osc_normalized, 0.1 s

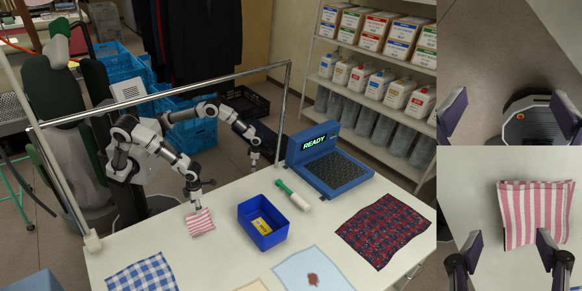R 486 -299 893, 0 0 -100, 63 -77 0, 66. L 680 248 718, 0 0 -100, 0 -100 0, 96. Camera 833 -1102 1890, -22 77 -60, 97 26 -2

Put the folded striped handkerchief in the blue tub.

[0.002, 0.002, -0.073, -0.003, -0.002, 0.014, -0.22, -0.002, 0.002, 0.002, 0.000, 0.000, 0.000, -1.00]
